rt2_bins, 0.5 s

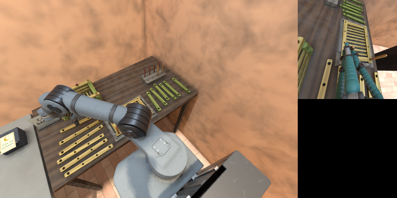R 553 72 112, -6 -82 -57, -54 -46 71, 18. Base. Camera -1 125 861, 48 -35 -80, -59 -80 0

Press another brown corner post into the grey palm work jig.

0 129 127 121 128 125 128 255 128 128 128
